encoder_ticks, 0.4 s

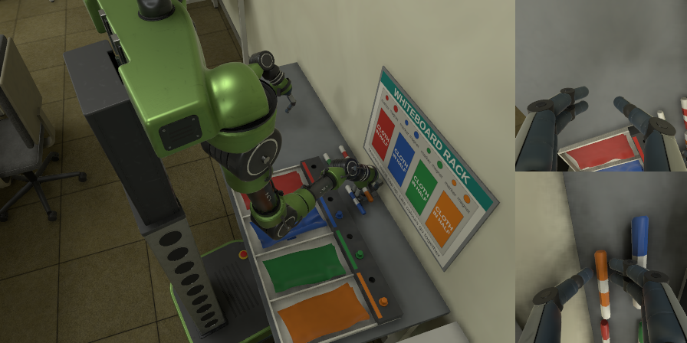R joints -17 7 74 -40 -36 -129, 599 -123 23, 25 -5 -97, -95 17 -26, 23, tips 0 -20 146, 12 20 146, -12 20 146. L joints 25 1 104 36 -87 118, 486 339 137, 0 0 -100, 76 -65 0, 35, tips 0 27 146, 12 -26 147, -12 -25 146. Torso joints 707. Base. Camera -95 -694 1227, 25 57 -78, 88 -46 -6
1853,2122,2890,1589,1641,581,23,0,-20,146,12,20,146,-12,20,146,2334,2063,3228,2459,1060,3392,35,0,27,146,12,-26,147,-12,-25,146,707,0,0,2048

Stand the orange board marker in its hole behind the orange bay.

1855,2129,2866,1574,1655,598,23,0,-20,145,12,20,147,-12,20,147,2335,2063,3228,2459,1060,3392,35,0,27,146,12,-26,147,-12,-26,146,707,0,0,2048
